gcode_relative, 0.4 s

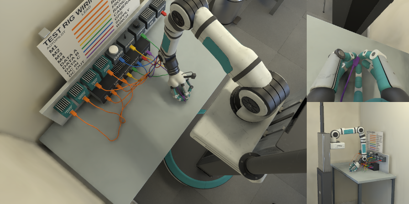R 293 -11 875, -71 26 -66, 52 82 -23, 23, tips 0 -19 145, 18 -6 145, 11 16 145, -10 18 146, -19 -9 146. Base. Camera 192 420 2126, 16 -24 -96, -79 -61 2

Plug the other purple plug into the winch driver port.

G91 G1 X-0.4 Y-0.1 Z-1.3 A0.0 B0.0 C0.0 S0.0
M100 (thumb) 0.0 11.9 -6.7
M100 (index) -14.8 4.6 -10.2
M100 (middle) -9.6 -13.0 -9.8
M100 (ring) 9.5 -13.4 -11.5
M100 (little) 15.8 6.6 -12.2
